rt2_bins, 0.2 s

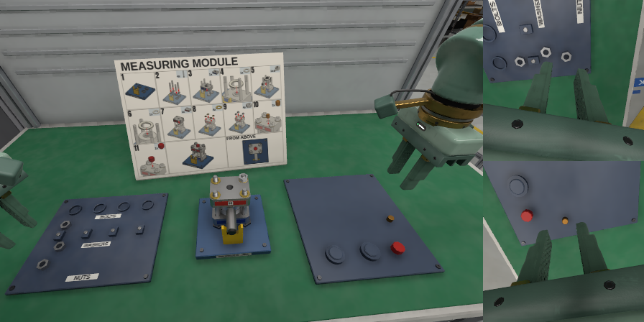R 469 -295 142, 0 0 -100, 100 8 0, 30. L 372 355 118, 0 -1 -100, -97 25 -1, 26. Base. Camera 184 0 431, 75 0 -67, 0 -100 0

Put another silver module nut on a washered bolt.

0 128 128 128 128 128 128 186 124 140 107 128 127 125 194 128 128 128
